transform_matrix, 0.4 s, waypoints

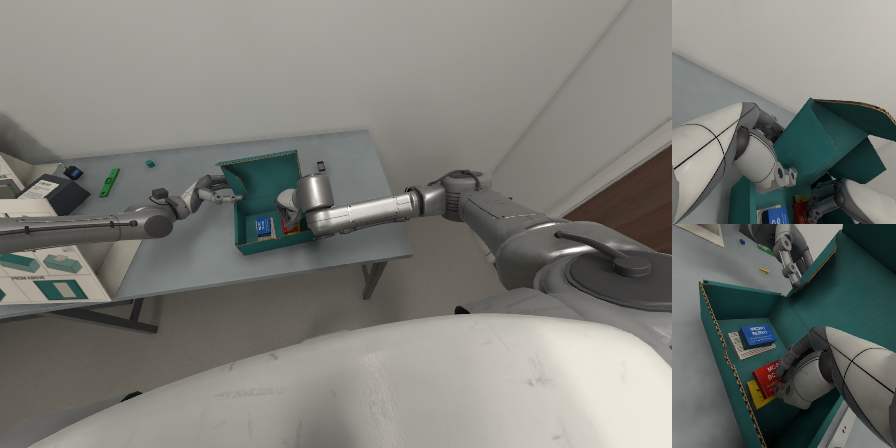R 538 27 40, 0 0 -100, 81 58 0, 8, tips 17 38 133, 24 62 134, 6 63 135, -11 66 131. L 618 159 128, -3 -94 -34, -100 0 9, 42, tips 15 -26 133, 24 -82 135, 6 -86 135, -11 -85 132. Base. Head -13 58. Camera 120 -15 648, 52 -12 -85, -23 -97 0
right matrix: -0.581 0.814 -0.002 0.538 0.814 0.581 -0.004 0.027 -0.002 -0.004 -1.000 0.040; gripper: 0.008; thumb: 0.017 0.038 0.133; index: 0.024 0.062 0.134; middle: 0.006 0.063 0.135; ring: -0.011 0.066 0.131
left matrix: 0.086 -0.996 -0.029 0.618 -0.342 -0.003 -0.940 0.159 0.936 0.090 -0.341 0.128; gripper: 0.042; thumb: 0.015 -0.026 0.133; index: 0.024 -0.082 0.135; middle: 0.006 -0.086 0.135; ring: -0.011 -0.085 0.132
base: 0.000 0.000 0.000
head: -0.234 1.008

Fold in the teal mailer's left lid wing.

right matrix: -0.578 0.816 0.002 0.539 0.816 0.578 -0.002 0.028 -0.003 0.001 -1.000 0.032; gripper: 0.005; thumb: 0.017 0.041 0.133; index: 0.024 0.061 0.134
left matrix: 0.082 -0.996 -0.016 0.619 -0.341 -0.013 -0.940 0.146 0.936 0.083 -0.341 0.124; gripper: 0.033; thumb: 0.015 -0.030 0.133; index: 0.025 -0.078 0.135; middle: 0.006 -0.081 0.134; ring: -0.011 -0.077 0.132
